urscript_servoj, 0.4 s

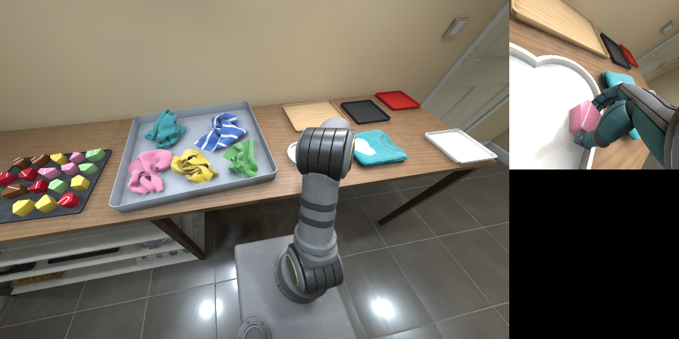R joints -4 27 -44 107 19 18 4, 462 -291 35, 0 -1 -100, 63 -78 1, 49, tips 13 8 104, 18 70 106, 3 70 105. Torso joints 480. Base. Head -10 52. Camera 14 145 596, 61 -11 -79, -17 -98 0
servoj([-0.0646, 0.4641, -0.7609, 1.8694, 0.3257, 0.3084, 0.0670])
rq_move(98)
set_thumb([0.013, 0.008, 0.104])
set_index([0.018, 0.070, 0.106])
set_middle([0.003, 0.070, 0.105])
set_torso([0.480])
set_base([0.000, 0.000, 0.0000])
set_head([-0.1754, 0.9066])

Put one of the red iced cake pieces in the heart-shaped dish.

servoj([-0.1574, 0.3915, -0.8703, 1.8179, 0.2427, 0.4369, 0.1216])
set_thumb([0.012, 0.008, 0.104])
set_middle([0.003, 0.071, 0.105])
